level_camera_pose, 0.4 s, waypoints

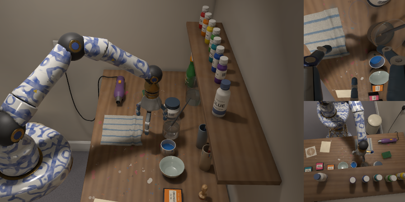R 31 980 990, -1 100 0, 75 0 -66, 123, tips 0 -69 147, 60 34 147, -60 35 147. Camera 1865, 3 66 75, 100 -4 0
R508745498499600500575500434123t500500500i500500500m500500500

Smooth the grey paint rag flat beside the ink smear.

R500749499499600499591500458095t500510500i484490500m515491500
